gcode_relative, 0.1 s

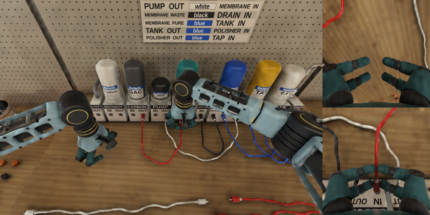R 519 -79 69, 2 0 -100, 1 100 0, 2, tips 19 -9 109, 19 9 109, -19 13 108, -19 -13 109. L 393 207 87, 0 -1 -100, -90 44 -1, 21, tips 19 19 109, 19 -19 109, -19 -19 109, -19 19 109. Base. Head 0 45. Camera 136 1 567, 71 0 -71, 0 -100 0

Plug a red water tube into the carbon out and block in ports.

T1 G91 G1 X1.7 Y0.5 Z-3.4 A0.0 B0.0 C0.0 S0.1
T2 G91 G1 X-7.8 Y6.0 Z-4.2 A-0.1 B0.1 C3.4 S21.4
